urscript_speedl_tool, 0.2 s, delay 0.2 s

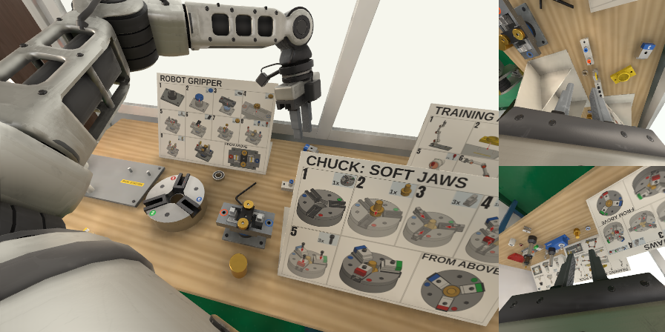R 475 167 -67, 27 82 50, -88 0 48, 26. L 133 269 386, 25 94 -24, 68 1 73, 31. Base. Head 29 46. Camera 498, 0 72 70, 100 0 0

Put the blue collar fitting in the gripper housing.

speedl(in_tool([0.000, 0.000, 0.000, 0.00, 0.00, 0.00]), a=5) # right
rq_move(194) # right
speedl(in_tool([0.076, 0.000, 0.228, 0.00, 0.00, 0.00]), a=5) # left
rq_move(182) # left
set_base([0.000, 0.000, 0.00])
set_head([0.00, 0.00])
